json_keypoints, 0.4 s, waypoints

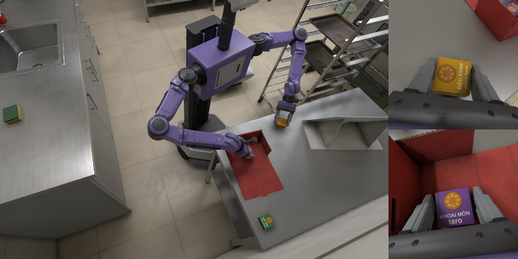R 483 -127 825, 24 62 -74, 93 -37 -1, 68. L 473 153 833, 48 -67 -57, -81 -58 0, 59. Base. Camera 660 -674 1802, -40 34 -85, 60 80 3
{"right": {"points": [454.1, -202.0, 914.4, 442.1, -111.2, 825.3, 523.6, -143.3, 824.7]}, "left": {"points": [415.1, 232.5, 901.6, 440.5, 129.5, 832.9, 504.9, 175.8, 833.1]}, "base": [0.0, 0.0, 0.000]}

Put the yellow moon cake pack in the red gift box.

{"right": {"points": [455.3, -203.1, 913.3, 441.9, -111.9, 824.9, 523.8, -142.9, 823.9]}, "left": {"points": [410.4, 235.0, 941.6, 439.9, 134.6, 872.9, 497.5, 176.8, 873.1]}, "base": [0.3, 0.0, 0.000]}
